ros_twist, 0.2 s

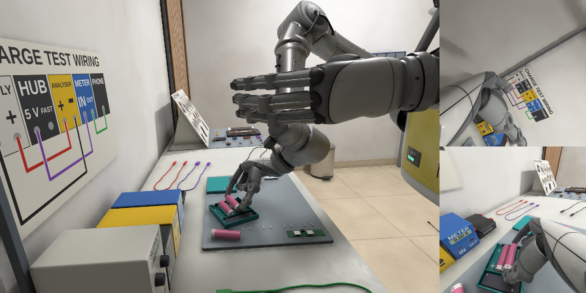R 592 42 41, 53 31 -79, 48 -88 -2, 40, tips 12 13 134, 16 88 136, 7 49 68, -11 47 60. L 511 268 346, 75 -66 2, -66 -74 16, 104, tips 9 10 133, 25 -112 135, 6 -113 135, -11 -113 131. Base. Camera 535 641 364, 14 -95 -28, -99 -13 -6

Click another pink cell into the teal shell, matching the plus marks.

right_twist: {linear: {x: -0.002, y: 0.000, z: -0.009}, angular: {x: 0.00, y: 0.00, z: 0.00}}
right_gripper: {position: 0.025}
right_thumb: {thumb_x: 0.000, thumb_y: -0.020, thumb_z: 0.000}
right_index: {index_x: 0.000, index_y: 0.018, index_z: 0.001}
right_middle: {middle_x: 0.000, middle_y: 0.000, middle_z: 0.000}
right_ring: {ring_x: 0.000, ring_y: 0.000, ring_z: 0.000}
left_twist: {linear: {x: 0.000, y: 0.000, z: 0.000}, angular: {x: 0.00, y: 0.00, z: 0.00}}
left_gripper: {position: 0.104}
left_thumb: {thumb_x: 0.000, thumb_y: 0.000, thumb_z: 0.000}
left_index: {index_x: 0.000, index_y: 0.000, index_z: 0.000}
left_middle: {middle_x: 0.000, middle_y: 0.000, middle_z: 0.000}
left_ring: {ring_x: 0.000, ring_y: 0.000, ring_z: 0.000}
cmd_vel: {linear: {x: 0.000, y: 0.000}, angular: {z: 0.00}}
